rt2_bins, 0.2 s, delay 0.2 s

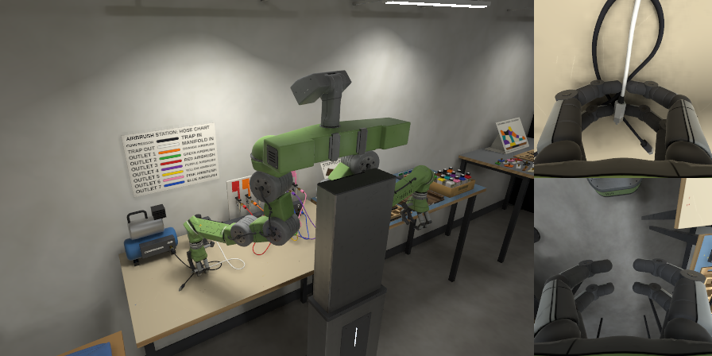R 16 -512 195, 0 0 -100, 100 -8 0, 25, tips 18 -21 131, 18 21 130, -18 21 131, -18 -21 131. L 450 391 -1, 0 0 -100, -99 -17 0, 4, tips 19 11 132, 18 -9 132, -18 -20 130, -18 8 131. Base. Camera -776 668 982, 81 -43 -39, -48 -88 -3

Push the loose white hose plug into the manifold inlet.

0 128 128 128 128 128 128 204 128 128 128 128 128 128 128 128 128 128 128 128 127 128 130 128 128 128 255 128 117 120 128 144 116 128 145 118 128 113 116 128 128 128
